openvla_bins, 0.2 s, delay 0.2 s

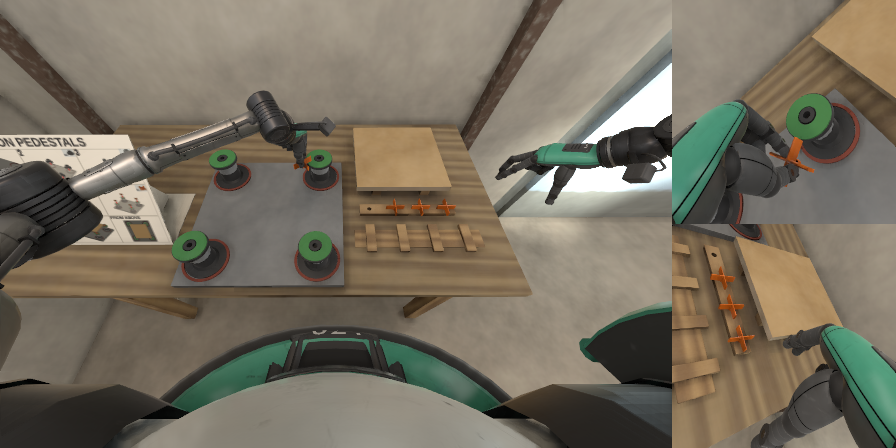R 465 -92 551, 0 52 85, -71 -60 37, 96, tips 15 -12 123, 24 106 124, 6 106 126, -10 40 66, -21 39 59. L -93 -173 614, 0 52 85, -9 85 -52, 0, tips 15 -37 125, 16 -58 125, 7 -45 63, -10 -43 56, -22 -42 51. Base. Head 0 55. Camera 576, 0 -52 -85

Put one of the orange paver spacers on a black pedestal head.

128 128 128 128 128 128 255 128 128 128 128 128 128 128 128 128 128 128 128 128 128 128 102 122 131 128 117 108 0 128 128 128 128 128 128 128 128 128 128 128 128 128 128 128 128 128 128 128 128
